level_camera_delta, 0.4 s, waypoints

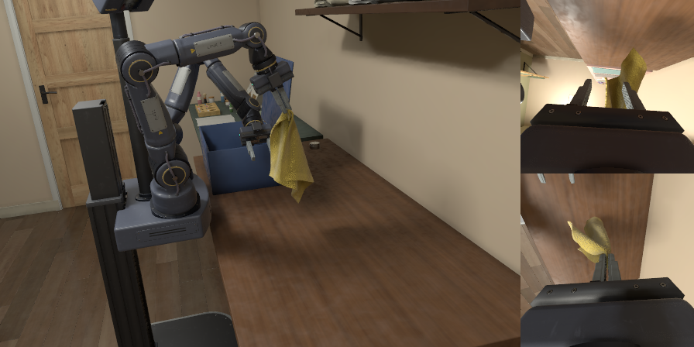R 52 271 1315, 36 93 9, 90 -37 21, 4. L -28 455 1466, 18 53 -83, 98 0 22, 57. Base. Camera 711, -3 33 94, 100 8 0

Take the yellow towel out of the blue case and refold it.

R500500500500500500496 L502502487494499498503 B500500500
